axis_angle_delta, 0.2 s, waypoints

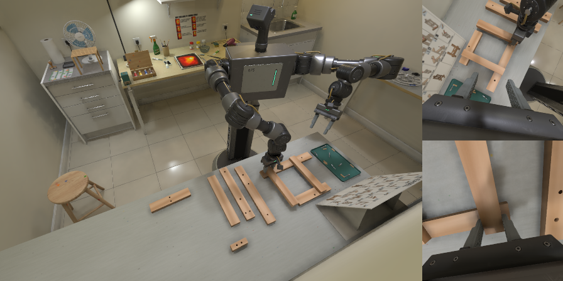R 481 8 45, 0 0 -100, 29 -96 0, 39. L 425 246 285, 30 -30 -91, -85 -52 -11, 62. Base. Camera 1086 -380 975, -69 6 -73, 11 99 -2

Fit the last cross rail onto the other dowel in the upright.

right position: 0.0 -0.1 -0.9; rotation: 0.05 -1.00 0.00 0.5; gripper: 3.0
left position: 0.0 0.0 0.0
base: 0.0 0.0 0.0
